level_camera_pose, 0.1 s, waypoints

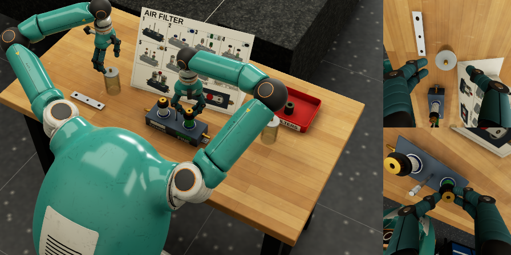R -9 1371 1216, 0 100 0, 100 0 9, 22, tips 0 -20 145, 12 19 146, -12 20 147. L -292 1350 1429, 1 100 0, 50 0 86, 74, tips 0 46 146, 12 -45 146, -12 -45 146. Base. Camera 2337, 0 77 64, 100 0 0
R498843554500600500600500509022t500500500i500500500m500500500 L427837607501600500550500586074t500500500i500500500m500500500 B500500500

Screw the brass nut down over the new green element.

R498843554500600500582500557032t500495500i500505501m500505500 L427837607501600499551500586075i500499500 B500499501
